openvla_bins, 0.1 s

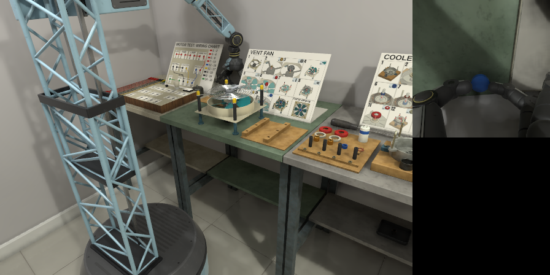R 177 -319 1718, 7 86 51, -68 -33 66, 29, tips 0 -29 158, 30 125 156, 0 23 160, -30 117 164. Camera 1322, -8 -89 -45

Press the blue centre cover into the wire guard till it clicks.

126 127 117 129 138 133 25 128 128 128 128 128 128 128 128 128 128 128 128
